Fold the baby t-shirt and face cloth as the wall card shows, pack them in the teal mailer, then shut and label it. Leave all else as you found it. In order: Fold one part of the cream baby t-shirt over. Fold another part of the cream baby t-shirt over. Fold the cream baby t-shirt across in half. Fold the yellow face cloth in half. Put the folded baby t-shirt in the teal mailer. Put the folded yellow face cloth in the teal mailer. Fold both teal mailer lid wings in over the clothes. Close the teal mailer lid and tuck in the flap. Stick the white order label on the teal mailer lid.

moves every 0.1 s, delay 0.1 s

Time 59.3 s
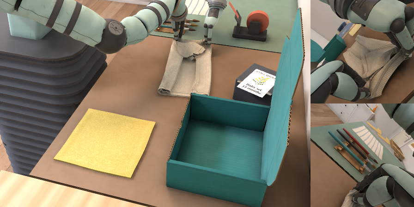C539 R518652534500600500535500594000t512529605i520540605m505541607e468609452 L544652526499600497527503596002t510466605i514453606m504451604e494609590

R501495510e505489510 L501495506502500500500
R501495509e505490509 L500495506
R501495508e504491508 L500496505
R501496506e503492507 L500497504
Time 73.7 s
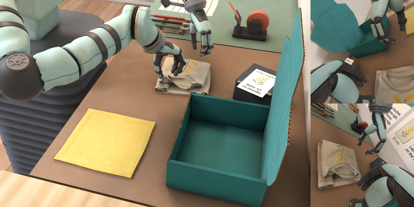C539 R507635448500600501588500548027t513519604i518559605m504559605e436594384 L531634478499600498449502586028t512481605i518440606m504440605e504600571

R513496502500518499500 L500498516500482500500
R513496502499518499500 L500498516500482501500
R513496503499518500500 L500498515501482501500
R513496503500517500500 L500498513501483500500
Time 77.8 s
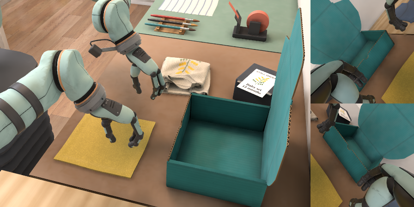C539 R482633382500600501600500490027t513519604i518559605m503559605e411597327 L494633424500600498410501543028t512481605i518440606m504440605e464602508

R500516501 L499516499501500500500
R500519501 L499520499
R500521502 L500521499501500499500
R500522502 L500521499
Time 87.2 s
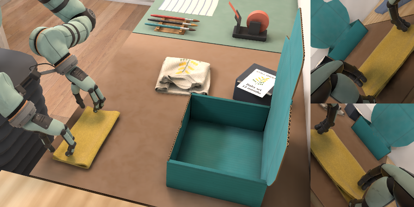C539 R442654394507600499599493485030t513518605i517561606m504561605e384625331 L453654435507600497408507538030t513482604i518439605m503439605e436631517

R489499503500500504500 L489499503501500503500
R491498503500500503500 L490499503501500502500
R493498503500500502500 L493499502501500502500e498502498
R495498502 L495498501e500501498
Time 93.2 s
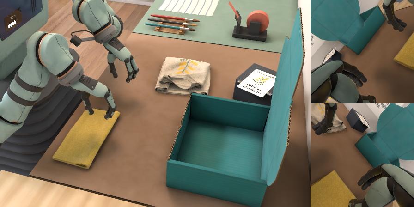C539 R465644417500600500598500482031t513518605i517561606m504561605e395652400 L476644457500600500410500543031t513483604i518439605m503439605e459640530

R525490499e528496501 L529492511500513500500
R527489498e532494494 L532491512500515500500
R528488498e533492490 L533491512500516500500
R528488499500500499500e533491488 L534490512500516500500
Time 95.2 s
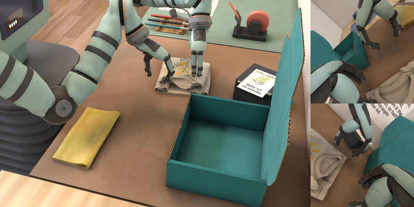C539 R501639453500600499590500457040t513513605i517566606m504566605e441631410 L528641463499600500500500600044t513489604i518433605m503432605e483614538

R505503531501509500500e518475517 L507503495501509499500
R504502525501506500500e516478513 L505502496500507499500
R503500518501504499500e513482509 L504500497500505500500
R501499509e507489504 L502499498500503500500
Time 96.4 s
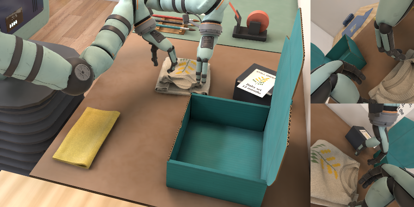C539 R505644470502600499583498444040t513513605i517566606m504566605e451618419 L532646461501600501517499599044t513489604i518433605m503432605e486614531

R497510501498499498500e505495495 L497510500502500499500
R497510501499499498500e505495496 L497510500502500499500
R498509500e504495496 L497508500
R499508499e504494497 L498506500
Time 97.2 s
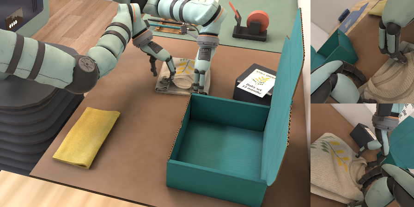C539 R504653471506600496584492446040t513513605i517566606m504566605e454614415 L531654461501600505517495598044t513489604i518433605m503432605e484617530

R498506499e503494499 L499504499
R499505499e504494499 L499503499
R499504499e504494499 L499502500
R499503499e503495500 L499502500t499500500
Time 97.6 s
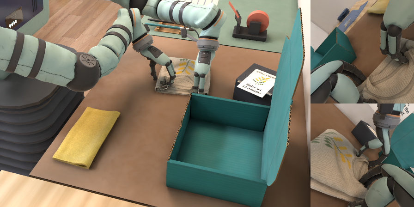C539 R504657471506600496584492446040t513513605i517566606m504566605e456612415 L532657461501600505517495598044t513489604i518433605m503432605e484618529

Re502497500
L499501500
Ri500499499
Rm499500500
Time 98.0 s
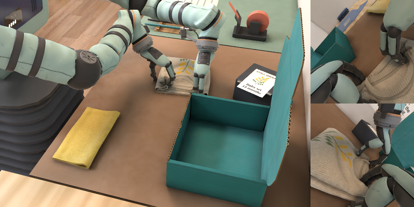C539 R504658471506600496584493446040t513513604i517566606m504566605e457611415 L531657461501600506516494598044t512489604i518433605m503432605e483618529

Rt500503500i500497500m499498500 Lt500497500i500502500m500503500
Rt500505500i500495500m500495500 Lt500495500i500505500m500505500
R500500499e503495500 L500501501m500505500
Rt500505500i500495500m500495500e505492499 L500501502t500495500i500505500m500505500
R501500498t500505500i500496500m500495500 L500501502t500495500i500505500m500505500
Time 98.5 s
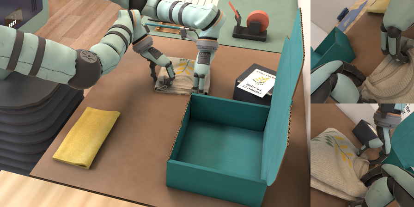C539 R504658471506600496584493446035t513515605i517563605m503562605e457610414 L531657462501600506516494598039t513488604i518436605m503437605e484618529

R502501497t500505500i500496500m500495500e504493499 L500501502499500500500m500505500
R502501497500500501500t500505500i500495500m500495500e505491499 L499501503t500496500i500504500m500505500
Rt500506500m500495500e504492499 L499501503t500496500i500504500m500505500
R501501498t500506500i500496500m500495500 L500501503499500501500t500496500i500504500m500505500
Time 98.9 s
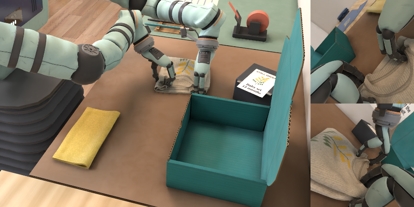C539 R505658470506600496584493447027t513518605i517558605m503557605e459606414 L532657463502600505516495599030t513484604i518441605m503442605e483618530

R502501498t500506500i500495500m500495500e502494500 L500501503t500496500i500505500m500506500
R501501498t500506500m500495500e503492499 L500502503499500500500t500496500i500505500m500506500
R501501498501500501500t500506499i500496500m500495500e503493499 L500502503t500496500i500505500m500506499
R501501498t500507499i500495500m500495500e503493499 Lt500496500i500505500m500506499
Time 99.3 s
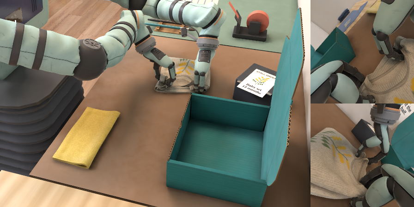C539 R506658470506600496584493447017t513523605i517553605m503552605e461603414 L532657464501600504516496599020t513480604i518447605m503449606e483618531

Rt500506500i500495500m500495500e503493500 L499502502i500505500m500506500
R500501499t500505500i500495500m500495500 Lt500496500i500506500m500505500
R499501499t500506500i500494500m500499500 Lt500496500i500506499m500506499
Rt500503499i500494500 L500502501t500495500i500507499m500507499
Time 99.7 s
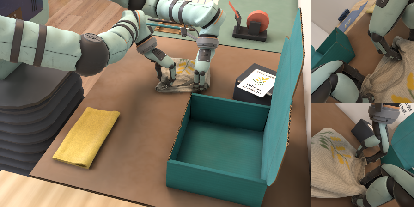C539 R507657469505600497584494447010t512526605i517549606m503548606e462600413 L532657465501600504516496599013t513478604i518451606m503453606e483618531

Rt500505499m500498500 Lt500499500i500507499m500507499
Rt501513496i500492497m500495498 Lm500502499
Rt502521493i499487494m500492497 Li500507498
Rt503527489i499484492m501491496 Lt501490498i499506498m501506497
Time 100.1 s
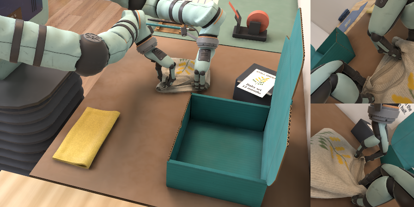C539 R507657469505600497584494446008t512527605i518547607m503547606e462600413 L532657465501600504516496599010t513478605i518456606m503456607e483618531

Lt501482495i499511495m501509496
Lt502475492i498515493m501511495
Ri494488495
Ri493489495
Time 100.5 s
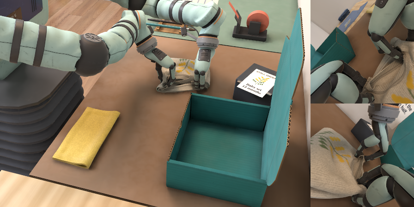C539 R507657469505600497584494446005t513528605i524543605m504547606e462600413 L532657465501600504516496599006t513477604i519459605m503457606e483618532

Lm502510495
Ri495487494 Lt503476492i499515493
Ri498486493
hold
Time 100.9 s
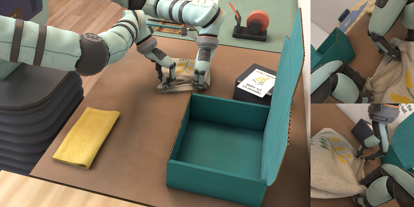C539 R507657469505600497584494446005t511529605i517546606m504547606e462600413 L532657465501600504516496599006t513476605i517459605m507458606e483618532

Lm497510495
hold
hold
Lt502475491
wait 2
R499496500e502493500 L500497501
R499491500e505487500 L500492501
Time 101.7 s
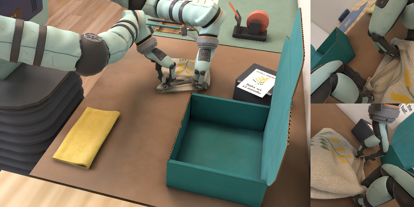C539 R507657469505600497584494447005t510529605i514546605m504547606e462600413 L532657465501600504516496599005t513476605i517459605m507458606e483618532

R499486500e506484499 L500488501499499500500
R498483500500499500500e505484499 L500483502m497510495
R498480500e505482499 L499480502500499500500
R498479500500499500500e505479500 L499479501
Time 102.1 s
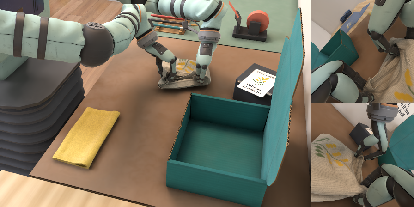C539 R507652470505600497585494447005t510529605i514546605m504547606e464593413 L533651466501600503515497599005t513477605i517459605m507458606e484616533

R499479500e504480499 L500479501500499500500
R500478499500499500500e504479498 L500478500500498500500m498511494
R499477498500498500500e504477496 L500478499500498500500
R498475496500498501500e503479494 L499476498500498500500
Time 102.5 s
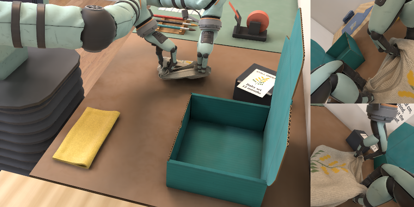C539 R507644470505600497585494448005t510529605i514546605m504547606e467584412 L533644466501600503513496599005t513477605i517459605m506458607e486612535

R498473493500497501500e503482489 L498473496500496501500
R497472491500496500500 L498471496500495500500i499515493
R498471489500496500500 L498471495500495500500t503474491
R498471488500495501500 L498471495500495500500
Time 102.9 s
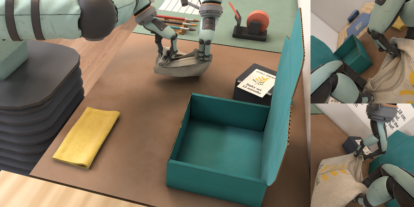C539 R507633467505600497588494453005t510529605i514546605m504547606e468575408 L533633465501600504508496600005t512477605i517460605m504458606e488607536

R498474488500495501500 L498474495500494500500m501511494
R498476488500495500500 L498476494499494500500
R497479487500495500500 L498479494499494500500
R497481486500495500500 L498481493499494500500t503472490
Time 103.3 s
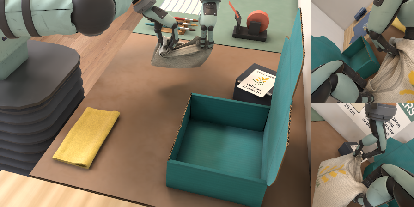C539 R506621462505600498591495460005t511529605i514546605m504547606e469567400 L533621463500600503499497600005t512477605i518461605m502460606e491601537

R498481485500494499500 L498481492499493500500
R499482484499494499500 L497481492498493500500
R498483484499494499500 L497482491498493500500
R498484484499494499500 L497484491498493499500i498514493
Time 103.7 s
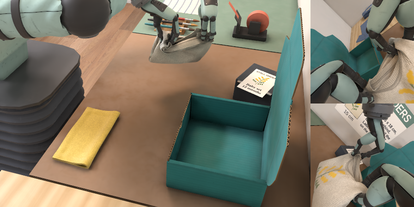C539 R506613455506600498595493469005t511529605i514546605m504547606e468564391 L532613459500600501488499599005t511477605i518461605m502460606e492597537

R498486484499494499500 L497486492498493499500
R498487486500495499500 L497487493498494500500
R498489488500496499500 L498489494498495500500m503510495
R499492491500497499500 L498491495499496500500e501501495
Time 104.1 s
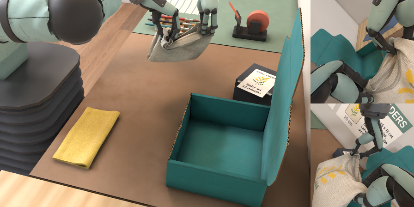C539 R506607448508600498597491477005t512529605i514546605m504547606e466562382 L532607456501600498478502597005t511477605i518461605m502460606e493594536

R499495495500498500500 L498494497499498500500
hold
hold
hold
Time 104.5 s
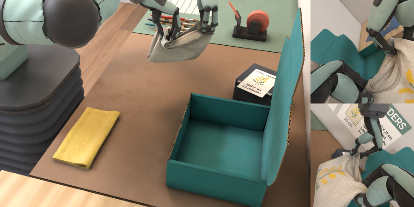C539 R506606447509600498598491480005t512529605i514546605m504547606e465562379 L531605455501600497475503597005t511477605i518461605m502460606e494594535

hold
R499498492500498500500 L499498495500497500500
R501497485500496499500e495511482 L499497490500494499500
R502497480500494499500e493514478 L498496486499493499500
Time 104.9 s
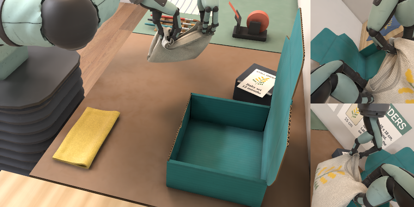C539 R507605445509600498598491482005t512529605i514546605m504547606e465562377 L532605454501600497472503596005t511477605i518461605m502460606e494594535

R502497477500493500500e491513475 L498496485499492500500
R503496475500492500500 L498496484499491500500
R504495473500492499500 L499496483499491499500
R504496472500492499500 L499495482499490499500
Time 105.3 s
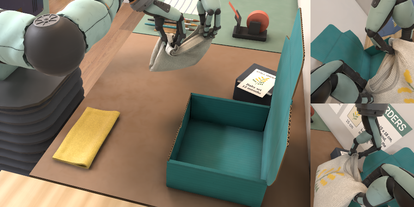C539 R509604435510600499599490493005t513530605i514547605m504547606e461567366 L532604447502600496460505592005t510478605i518461604m502460606e495593531

R504497472500491500500 L498496482499489499500
R505496472500491500500 L498496482499490499500
R505496472500491499500t502524490 L499496482499490499500
R506497474500492499500 L500497483499490499500
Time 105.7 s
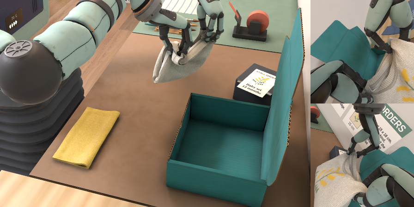C539 R512603422510599501599490507004t513530605i514547605m504547606e454571354 L532603439504600495446506584005t510477605i518461604m502460607e497591525

R507498475500492500500 L500498483498491499500
R507499477500492500500 L501498484498491499500
R508499477500493499500 L502498484499491499500
R510498477500493499500 L502498483499491499500
